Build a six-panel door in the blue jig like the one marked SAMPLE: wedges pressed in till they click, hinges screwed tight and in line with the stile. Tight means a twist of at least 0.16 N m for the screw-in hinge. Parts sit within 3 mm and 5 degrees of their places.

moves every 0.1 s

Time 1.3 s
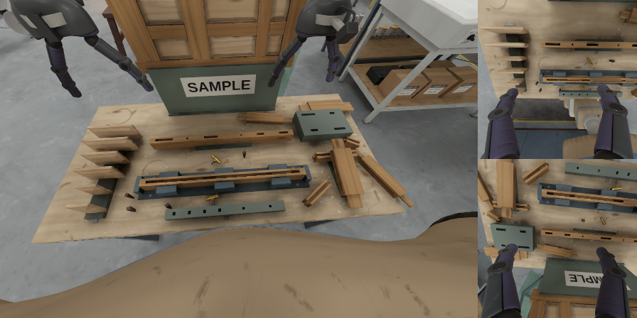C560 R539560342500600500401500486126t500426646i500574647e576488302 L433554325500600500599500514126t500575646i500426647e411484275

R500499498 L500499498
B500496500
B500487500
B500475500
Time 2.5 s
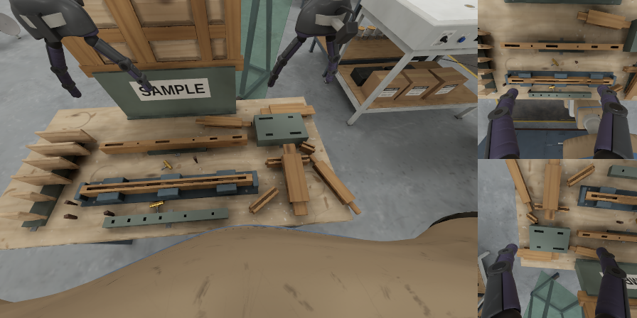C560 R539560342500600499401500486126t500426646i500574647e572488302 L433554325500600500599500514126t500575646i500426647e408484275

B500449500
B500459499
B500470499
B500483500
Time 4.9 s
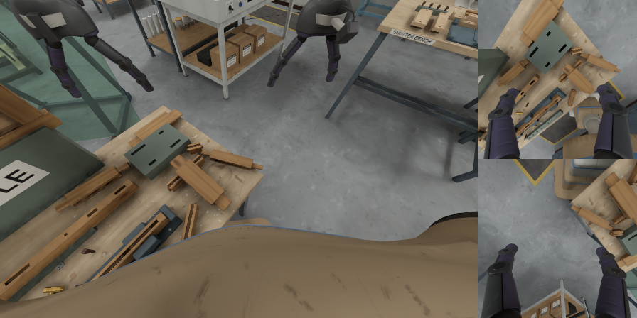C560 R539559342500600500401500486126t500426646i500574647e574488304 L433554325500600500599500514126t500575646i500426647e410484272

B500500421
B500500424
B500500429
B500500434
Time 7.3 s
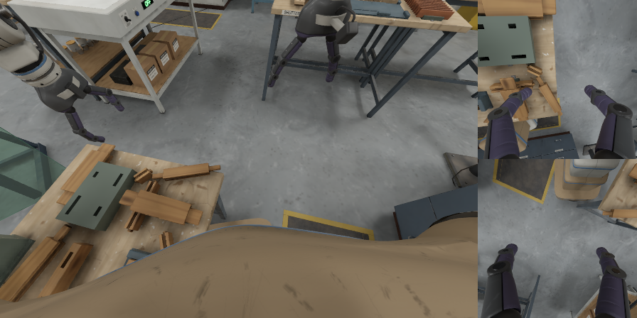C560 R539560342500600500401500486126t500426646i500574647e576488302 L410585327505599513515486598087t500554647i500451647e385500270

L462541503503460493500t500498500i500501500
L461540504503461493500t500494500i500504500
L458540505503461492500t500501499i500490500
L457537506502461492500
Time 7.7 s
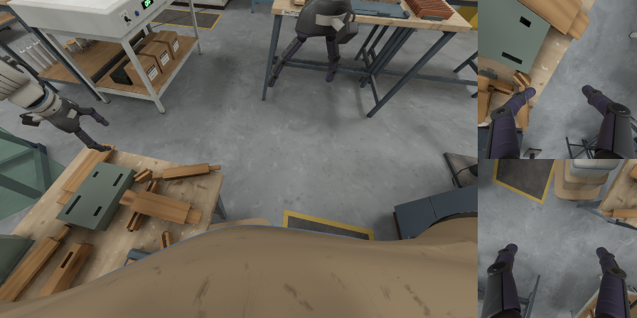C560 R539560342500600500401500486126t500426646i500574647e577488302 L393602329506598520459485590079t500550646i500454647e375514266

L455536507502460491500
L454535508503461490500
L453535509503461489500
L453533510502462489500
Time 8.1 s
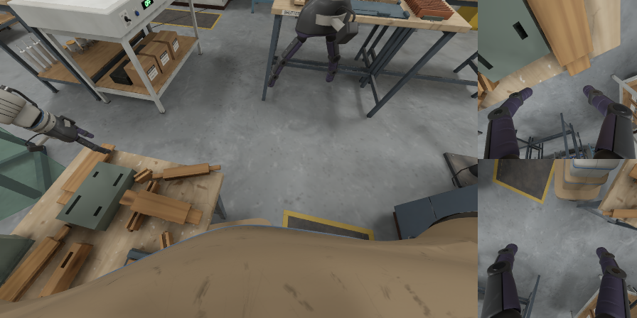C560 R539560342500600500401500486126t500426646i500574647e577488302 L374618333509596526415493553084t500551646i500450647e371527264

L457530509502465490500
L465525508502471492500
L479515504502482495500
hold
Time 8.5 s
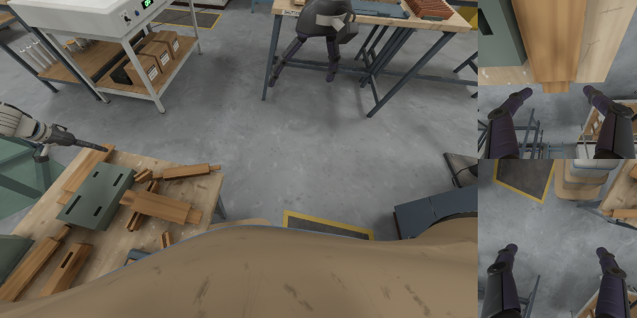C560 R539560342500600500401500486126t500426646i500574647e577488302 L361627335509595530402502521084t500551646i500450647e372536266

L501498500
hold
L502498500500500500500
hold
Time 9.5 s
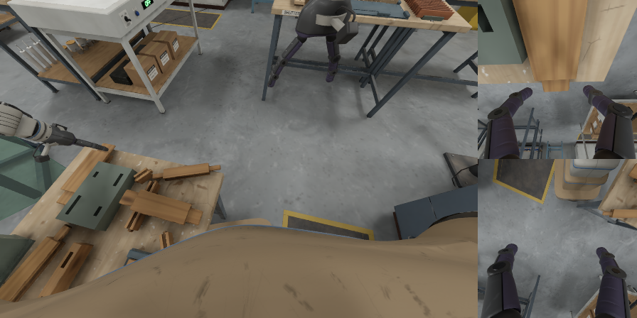C560 R539560342500600500401500486126t500426646i500574647e577488302 L362627336509595530402502521084t500551646i500450647e372536266

hold
hold
L503507501
L504515503500501499500
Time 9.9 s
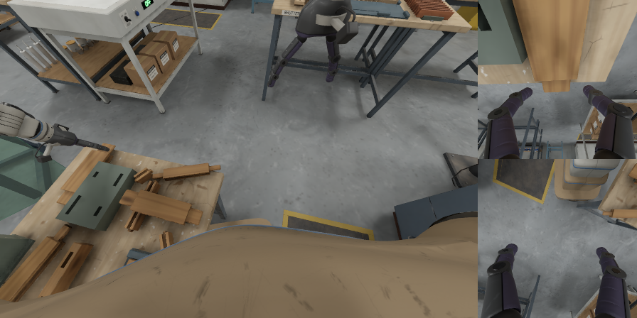C560 R539560342500600500401500486126t500426646i500574647e577488302 L362629337509595530402502522084t500551646i500450647e372537266

L505518504
L504515504
L503513503
L502510502
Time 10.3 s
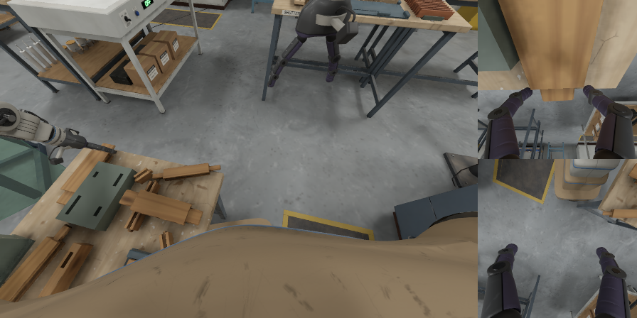C560 R539560342500600500401500486126t500426646i500574647e577488302 L363636338510595530403503522084t500551646i500450647e375542270

L502505501
hold
hold
L501498498t500492500i500506500
Lt500486500i500512500
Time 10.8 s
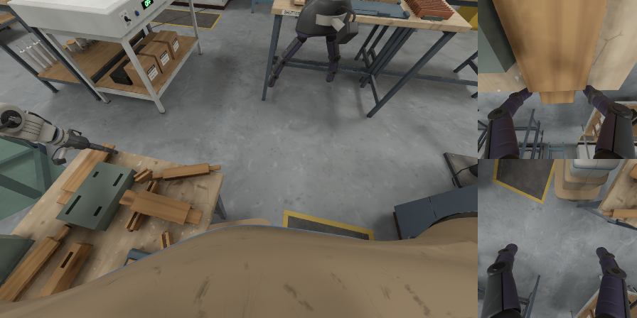C560 R539560342500600500401500486126t500426646i500574647e577488302 L363637339510595530403503522082t500550646i500451647e376543271

hold
Li500512500
Lt500491500i500511500
Lt500497499i500505499
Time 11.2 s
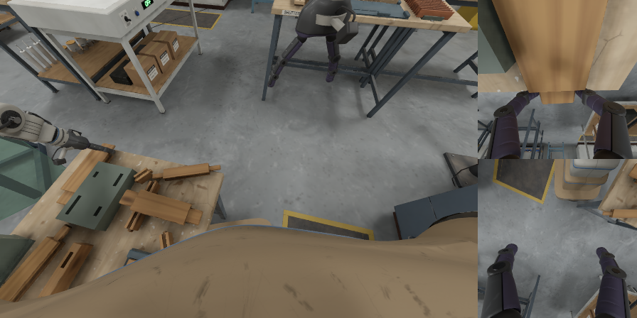C560 R539560342500600500401500486126t500426646i500574647e577488302 L363637339510595530403503522057t500537646i500463647e376543271

Lt500494499i500509498
Lt500491498i500515497
L502497499
L502489499501500500500t500489498i500516497
L501480498502500499500
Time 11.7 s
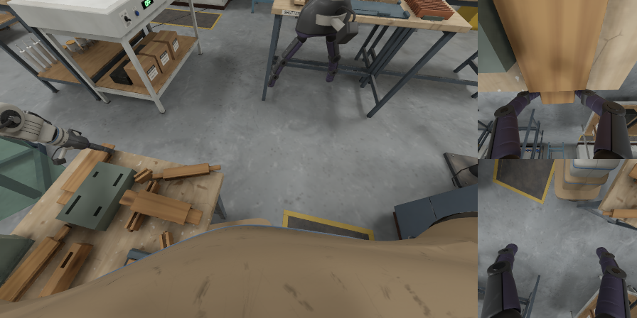C560 R539560342500600500401500486126t500426646i500574647e577488302 L363636339510595530403503522055t500536646i500465646e376542270

L501475498503500499500
L501472498504501499500t500489498
L502468498504501499500
L502463498504501499500
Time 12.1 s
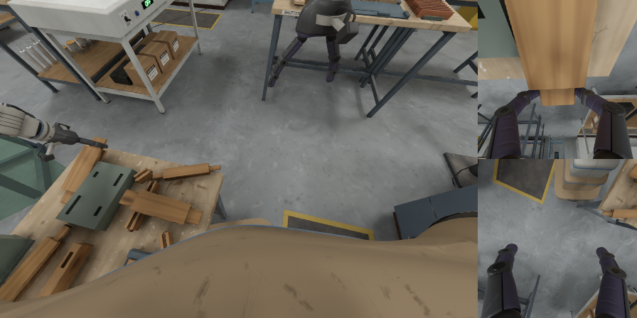C560 R539560342500600500401500486126t500426646i500574647e577488302 L363625339511593535403503523055t500536646i500465646e371537264

L501459498505500499500
L501456498506500499500
L501455497506501498500
L501454497506501498500
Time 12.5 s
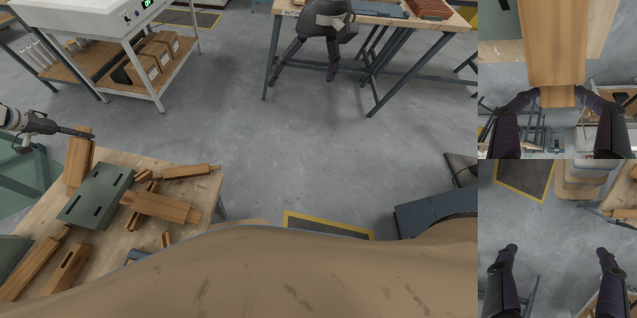C560 R539560342500600500401500486126t500426646i500574647e577488302 L363608338512590543403502524055t500536646i500465646e366530256

L501454496507501498500
L501454496508501498500
L501455495508501498500
L500455494510501498500e495490478
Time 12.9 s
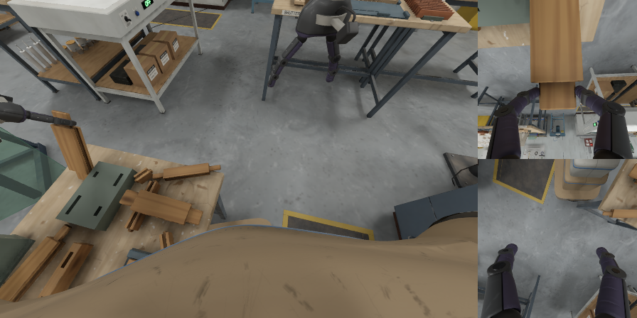C560 R539560342500600500401500486126t500426646i500574647e577488302 L363591337515584552403502525055t500536646i500465646e363526247

L500458493512500498500e494496474
L500464492513500498500
L500477494509500499500
hold
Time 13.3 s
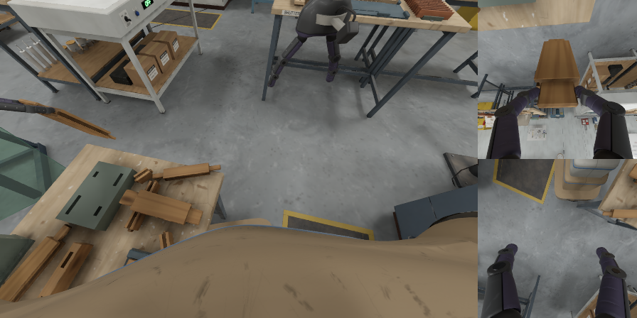C560 R539559342500600500401500486126t500426646i500574647e577488303 L363577335516575564403500525055t500536646i500465646e361526236

hold
L502498499
L502495499t500486498i500520496
L504484499497500500500t500477494i500533490
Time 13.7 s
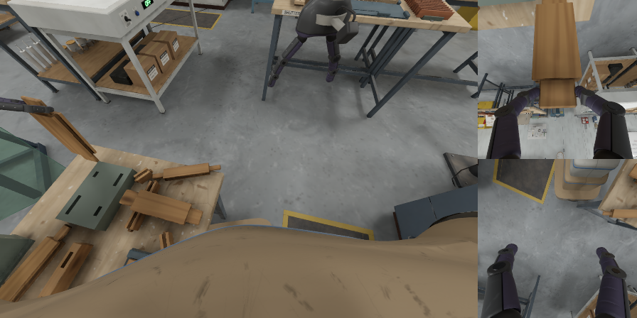C560 R539560342500600500401500486126t500426646i500574647e577488302 L363576335516574565403500525055t500536646i500465646e361526235

L508474501494500501500t500470491i500542484
L520468504492500501500
L533471507493500501500t500470490i500543483
L544479509496500501500
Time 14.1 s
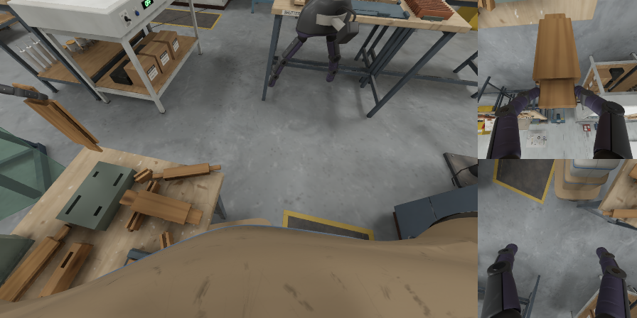C560 R539560342500600500401500486126t500426646i500574647e577488302 L370566337516580558403501525053t500535646i500465646e364519243

L550487511498500501500
L553492511
L550494510e510490520
L531496505e507492512
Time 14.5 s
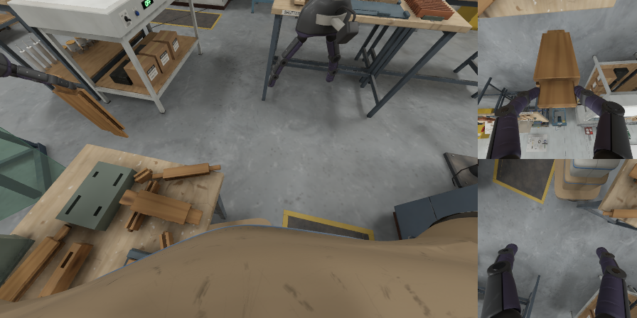C560 R539560342500600500401500486126t500426646i500574647e577488302 L390563342515581556403501525053t500535646i500465646e367515251

L513496501
hold
hold
hold
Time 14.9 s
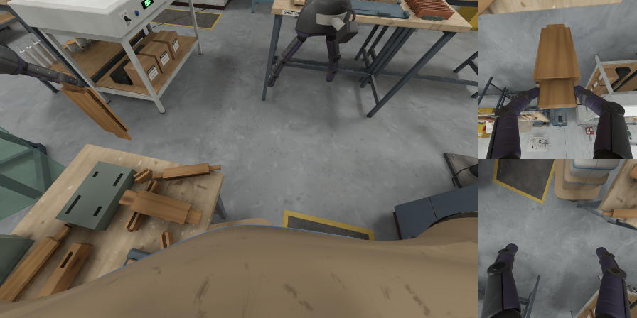C560 R539559342500600500401500486126t500426646i500574647e577488302 L393563343515581556403501525053t500535646i500465646e368514252

hold
B500500501
B499500505
L501498498 B499499512
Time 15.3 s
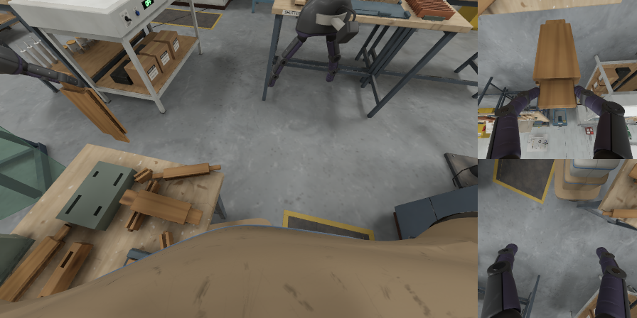C560 R539559342500600500401500486126t500426646i500574647e577488302 L393563343515581556403501525053t500535646i500465646e368514252

B498499520
B497499528
B496498534
B496498540
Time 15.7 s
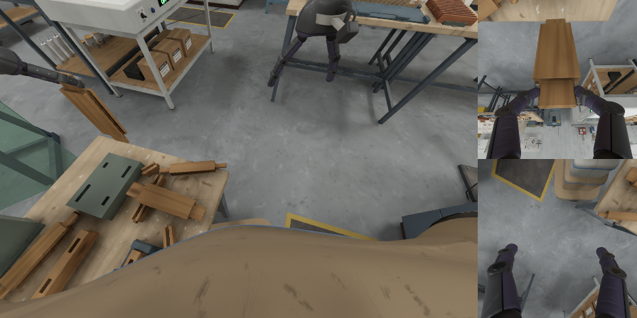C560 R539559342500600500401500486126t500426646i500574647e577488302 L392563342515581556403501525053t500535646i500465646e368514251

B496498547
B495497554
B494497559
B493497565
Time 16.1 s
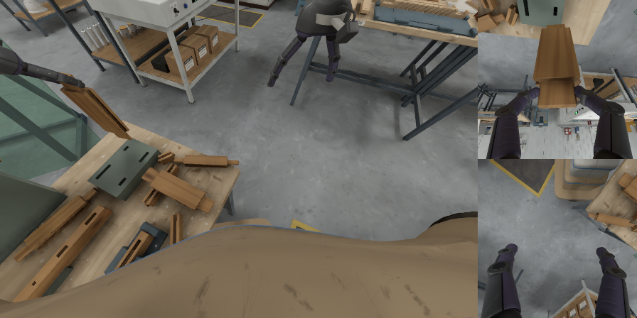C560 R539559342500600499401500486126t500426646i500574647e577488302 L393563342515581556403501525053t500535646i500465646e367514251

B493497569
B493496574
B492496578
B492495581
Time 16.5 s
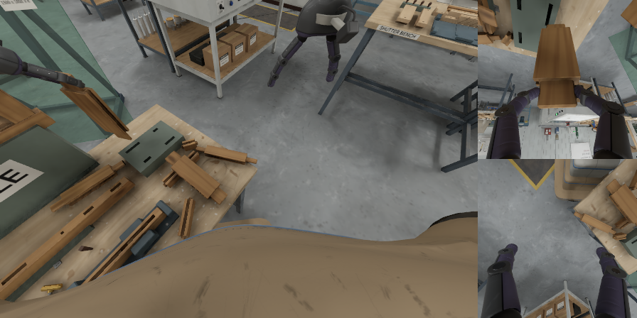C560 R539559342500600499401500486126t500426646i500574647e577488302 L393563342515581556403501525053t500535646i500465646e368514251

B492495583
B492496585
B491496589
B491495589
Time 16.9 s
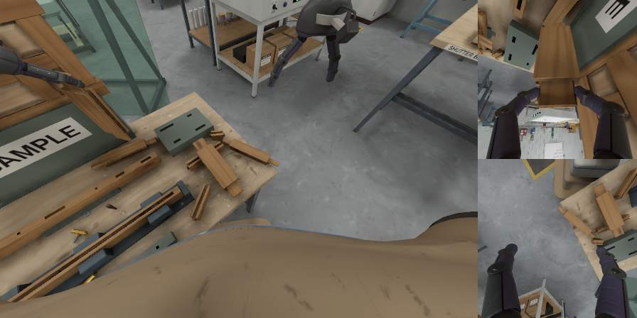C560 R539559342500600499401500486126t500426646i500574647e577488302 L393563342515581556403501525053t500535646i500465646e368514251

B491495588
B491495590
B490495590
B490495589
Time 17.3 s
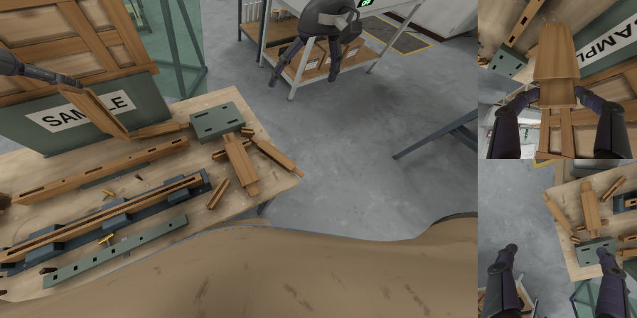C561 R540560339500600499401500486126t500426646i500574647e579487296 L393563339515582556403501525053t500535646i500465646e367514244

B491495584
R502502493 B492496582
R502505497 B493496581
B493496577
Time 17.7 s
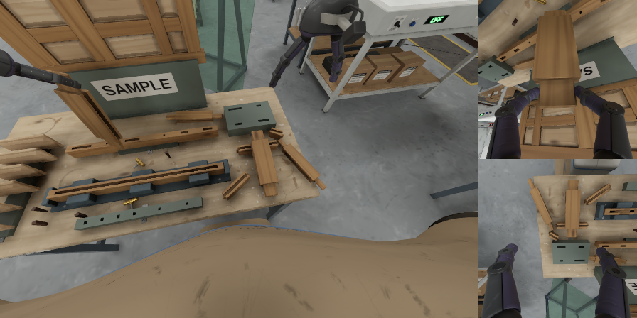C561 R540559338500600500401500486126t500426646i500574647e580487296 L393563339515581556403501525053t500535646i500465646e367514244

R502501492 B493496572
B493496568
R502502492499500500500 B493497563
B494497557
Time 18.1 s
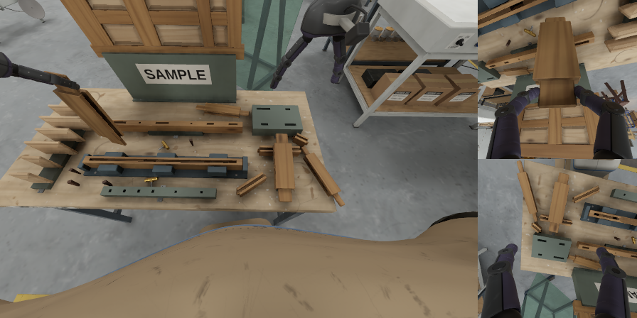C561 R540559337500600500401500486126t500426646i500574647e582486295 L393563337515581556403501525053t500535646i500465646e367515242

L503499497 B495497552
R501503494 B496498545
R502503494 B496498540
B496498533
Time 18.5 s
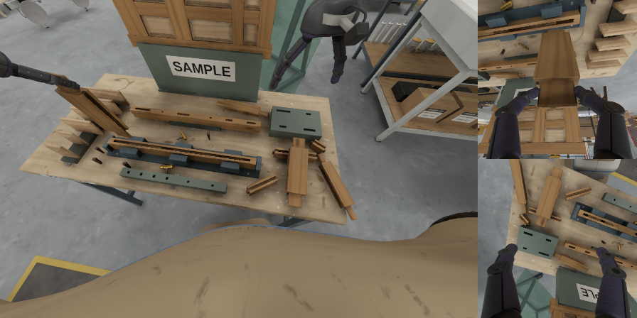C561 R540559336501600500401501486126t500426646i500574647e582486295 L393562337515581556403501525053t500535646i500465646e367515242

B497499526
B498499518
R501504495 B499499512
hold
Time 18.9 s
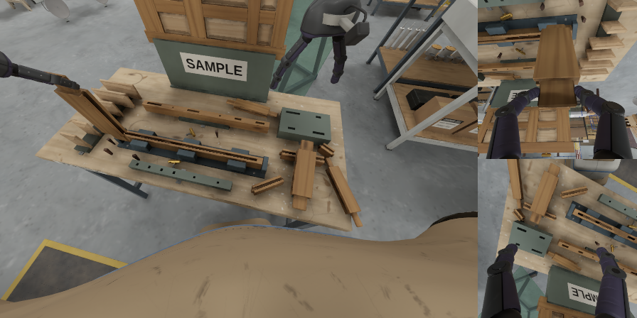C561 R540559336501600500401501486126t500426646i500574647e582486295 L393562337515581556403501525053t500535646i500465646e367515242

hold
hold
L502500499
L504501512
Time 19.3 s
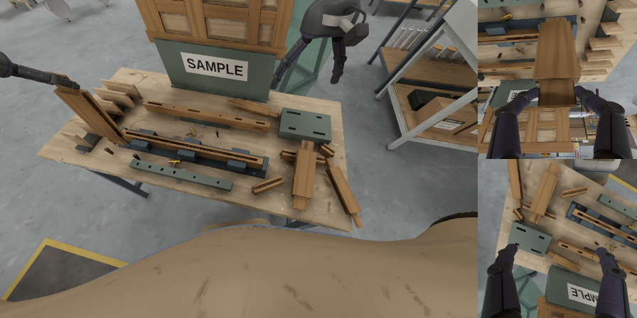C561 R540559336501600500401500486126t500426646i500574647e582486295 L393563338515581556403501525053t500535646i500465646e367515243

L505503525499499501500
L505506526496498501500
L504508518495497501500
L502506507
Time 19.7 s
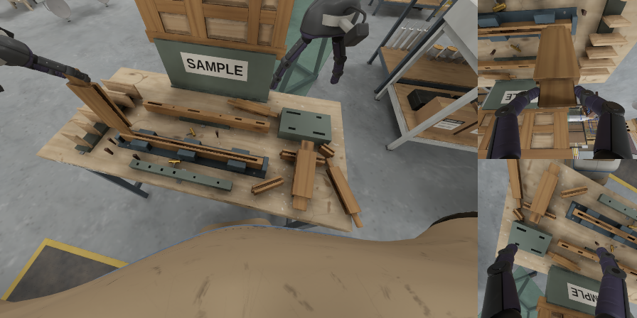C561 R540559336501600500401500486126t500426646i500574647e582486295 L394565348513584553403501523053t500535646i500465646e372512253

L502502500
L502500497500500500500
L502499497
hold
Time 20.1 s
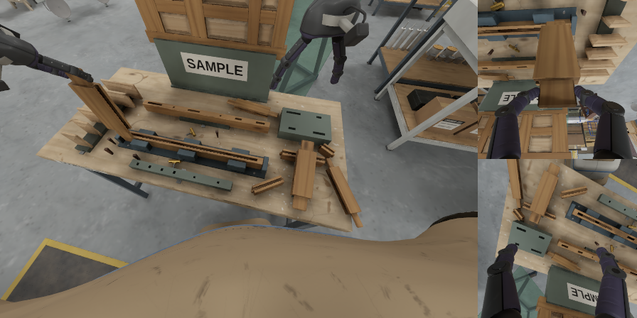C561 R540559336501600500401501486126t500426646i500574647e582486295 L394566349513584552403501522053t500535646i500465646e373512254

hold
L502499496505500499500
L502499495509499499500
L501500495507499499500
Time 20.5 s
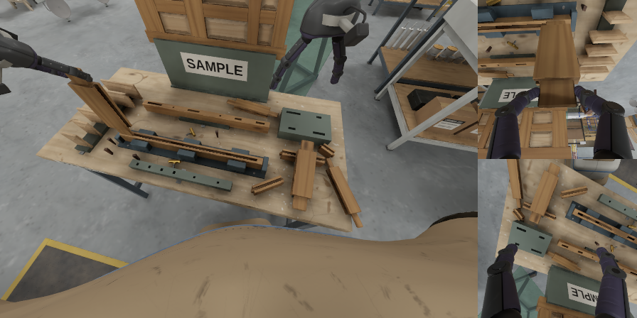C561 R540559336501600499401500486126t500426646i500574647e581486295 L394565348513581557402500522053t500535646i500465646e370514251

L502499496503500499500
hold
L503499497
hold
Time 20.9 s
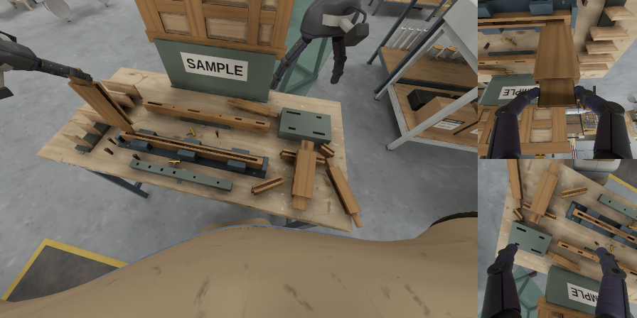C561 R540559336501600500401500486126t500426646i500574647e582486295 L394565348513579560402500522053t500535646i500465646e369515249

hold
L502500496
L501501495
L501502495
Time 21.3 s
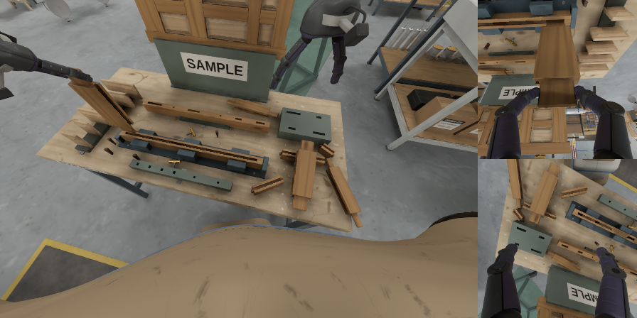C561 R540559336501600500401500486126t500426646i500574647e582486295 L394566348514579560402500522053t500535646i500465646e369515249

hold
hold
hold
L503503498502500499500
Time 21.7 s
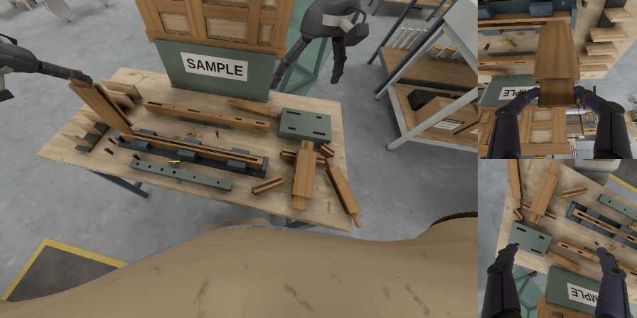C561 R540559336501600500401500486126t500426646i500574647e582486295 L393566348514579560402500522053t500535646i500465646e369516249

L504506498504500499500
hold
hold
hold
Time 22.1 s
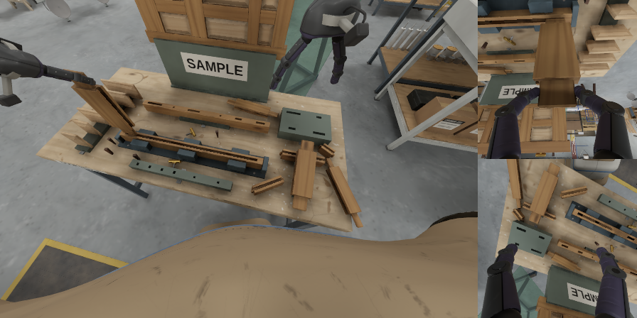C561 R540559336501600500401501486126t500426646i500574647e582486295 L394568348514577562402500522053t500535646i500465646e368518248

hold
hold
L502501497
L502502497
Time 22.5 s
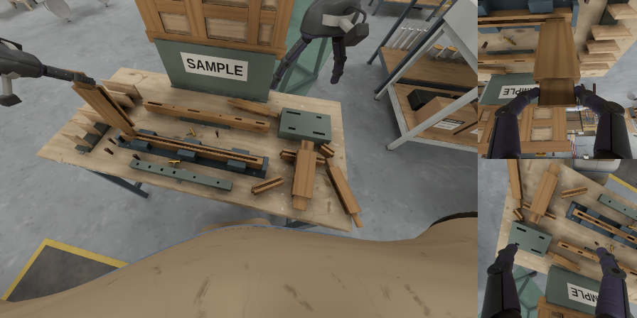C561 R540559336501600500401500486126t500426646i500574647e582486295 L394568348514577562402500522053t500535646i500465646e368518248

L502503497500501499500
L502504497
L502505497
L503505497
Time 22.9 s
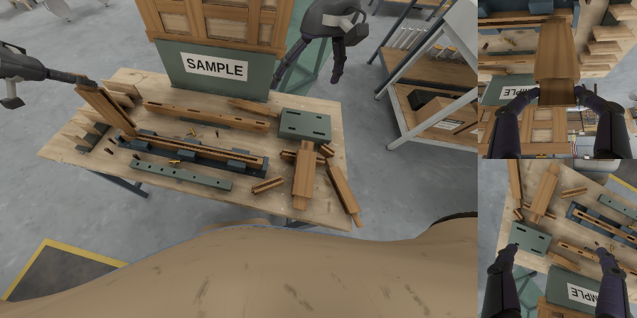C561 R540559336501600500401500486126t500426646i500574647e582486295 L394570348515577562403501523053t500535646i500465646e368519247

L503505497
L502505497
L501505497
L502505497
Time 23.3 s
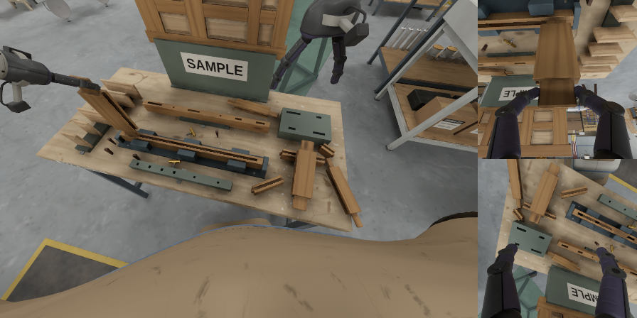C561 R540559336501600500401500486126t500426646i500574647e582486295 L394572348515577562403501523053t500535646i500465646e367520247

L502506497
L502505497
L502505497
L502505497
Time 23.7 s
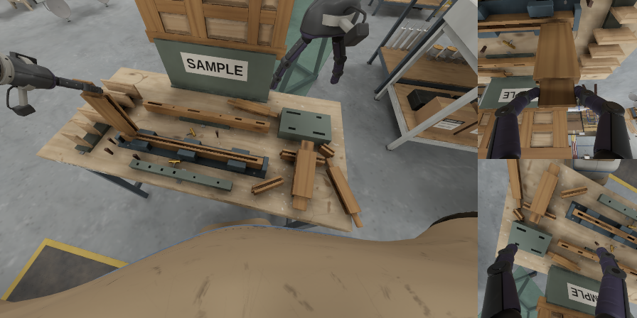C561 R540559336501600500401500486126t500426646i500574647e582486295 L394575348515577562403501523053t500535646i500465646e367521247

L502506497
L502505498
L502505498
L502505497
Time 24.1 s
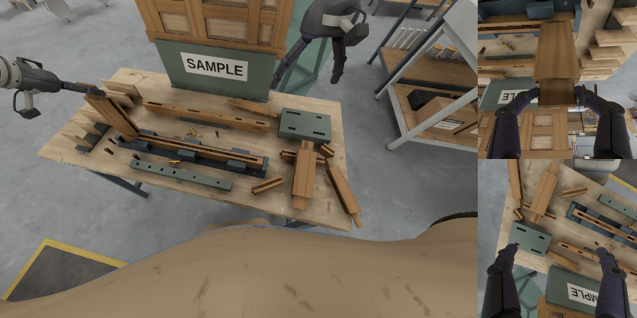C561 R540559336501600500401500486126t500426646i500574647e582486295 L394577348515577562403501523053t500535646i500465646e367522247

L502506496
L502505497
L502505497
L502504497
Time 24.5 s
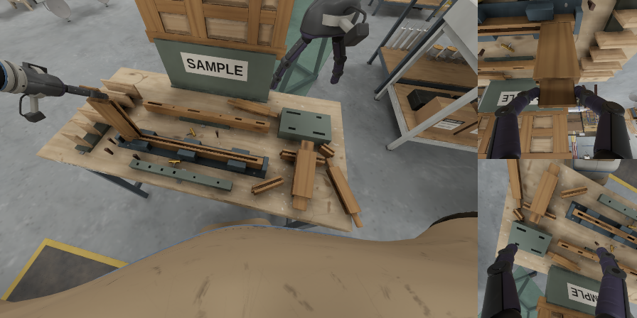C561 R540559336501600500401500486126t500426646i500574647e582486295 L394580348515577562403501523053t500535646i500465646e367523247

hold
hold
L502501498t500475493i500538487
L501500498t500489498i500517497
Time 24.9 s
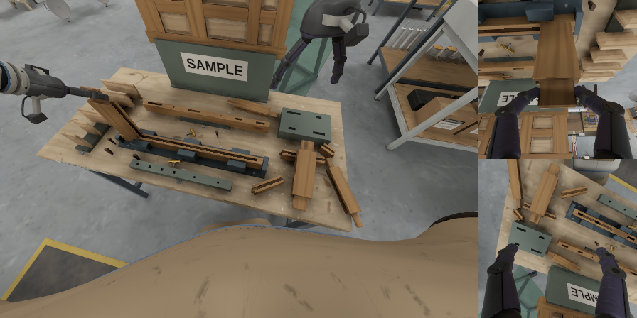C561 R540559336501600500401500486126t500426646i500574647e582486295 L394581348515577563403501523053t500535646i500465646e367524247

Lt500501500i500499500
Lt500503500i500497500
L502500497t500504500i500496500
Lt500511500i500489500
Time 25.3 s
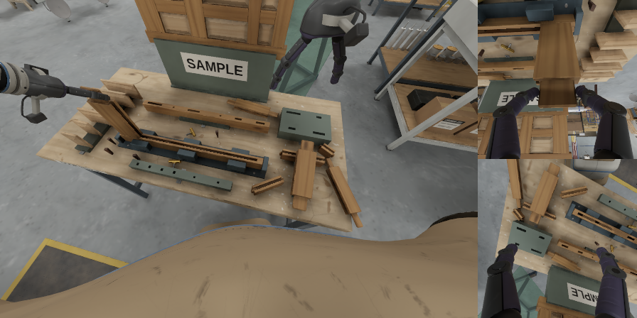C561 R540559336501600500401500486126t500426646i500574647e582486295 L394581348515577562403501523061t500539646i500461647e367524247

Lt500511500i500490500
Lt500507500i500493500
Li500498500
hold
Lt500499500
hold
L502499497
L501497496
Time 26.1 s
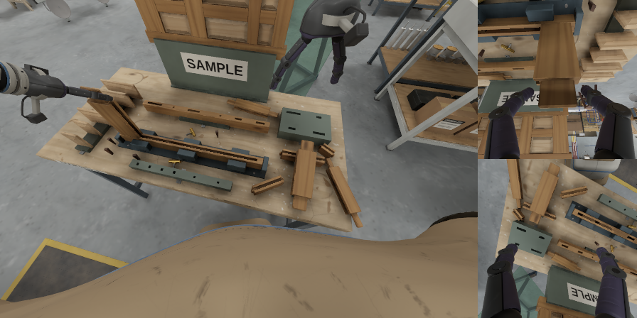C561 R540559336501600500401500486126t500426646i500574647e581486295 L394581348515577562403501523077t500547646i500453647e366524247

L500494493
L499486486
L498478480e503490503
L498480482
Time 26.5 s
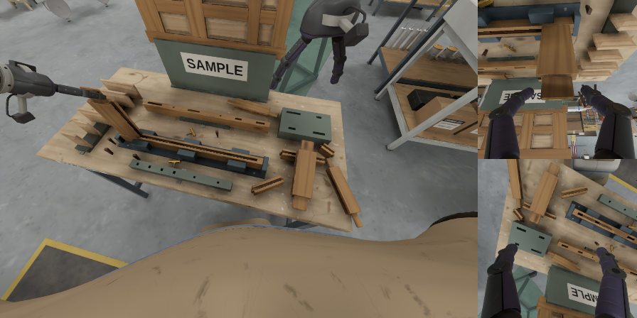C561 R540559336501600499401500486126t500426646i500574647e582486295 L393576344515576563403501523077t500547646i500453647e365522243

hold
L502498497499500500500
hold
hold
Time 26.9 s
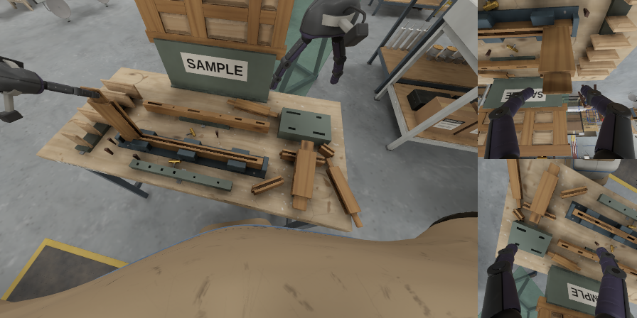C561 R540559336501600499401500486126t500426646i500574647e581486295 L392573342515577562403501523077t500547646i500453647e365521242

L495518488495508510500t500497500i500503500
L488536479490517519500t500489500i500512500
L484546475486523523500t500489500
L484547474485525522500t500488500i500512500
